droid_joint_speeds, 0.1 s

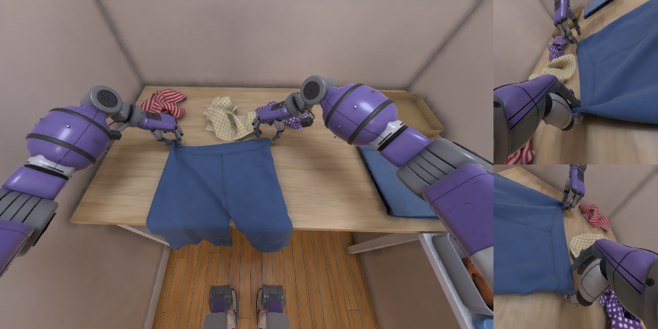R joints 79 31 -61 75 82 -59 -39, 569 -72 851, 0 3 -100, 36 93 3, 42, tips 15 19 124, 24 76 126, 6 75 125, -10 40 66. L joints 61 41 -29 75 80 -74 -58, 543 256 835, 0 0 -100, -42 91 0, 0, tips 17 -44 122, 24 -57 125, 5 -54 124, -10 -43 56. Torso joints 443. Base. Head 0 57. Camera 151 0 1313, 54 0 -84, 0 -100 0

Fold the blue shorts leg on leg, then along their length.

[0.07, 0.12, -0.27, 0.23, -0.38, 0.31, 0.97, 0.56, 0.000, 0.000, 0.000, 0.000, 0.000, 0.000, 0.000, 0.000, 0.000, 0.000, 0.000, 0.000, 0.00, -0.01, 0.00, -0.02, 0.00, 0.00, -0.01, 1.00, 0.000, 0.000, 0.000, 0.000, 0.000, 0.000, 0.000, 0.000, 0.000, 0.000, 0.000, 0.000, 0.002, 0.000, 0.000, 0.00, 0.00, 0.00]
